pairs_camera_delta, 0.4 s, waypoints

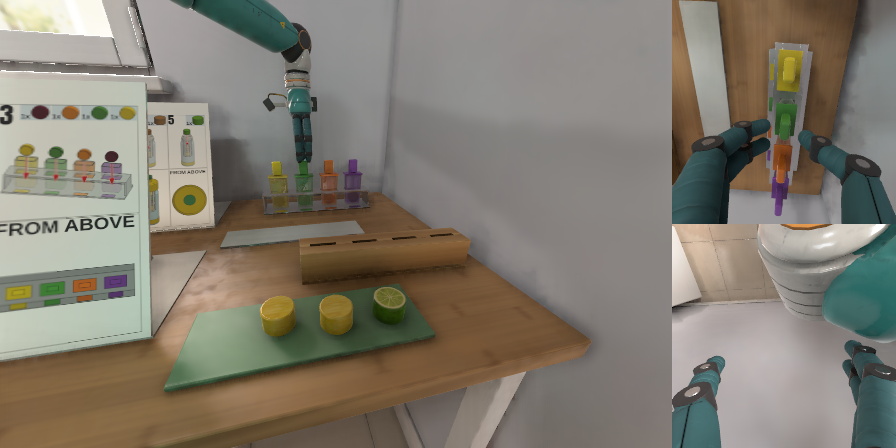R 217 -66 -374, 22 87 45, -21 -40 89, 126, tips 0 -75 146, 12 74 147, -12 74 147. L -86 -179 582, 2 93 38, -21 -37 91, 30, tips 0 24 145, 12 -23 146, -12 -23 146. Base. Head 52 24. Camera 218, 0 -91 -41

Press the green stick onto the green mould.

R: position x=+0 y=+0 z=+0 index index_x=+0 index_y=+0 index_z=+0 middle middle_x=+0 middle_y=+0 middle_z=+0 | L: position x=-53 y=-60 z=-8 rotation rx=-0.1 ry=+0.0 rz=+0.1 grip=+4 thumb thumb_x=+0 thumb_y=+2 thumb_z=+1 index index_x=+0 index_y=-2 index_z=+0 middle middle_x=+0 middle_y=-2 middle_z=+0 | base forward=+0 left=+0 turn_left=+0.0
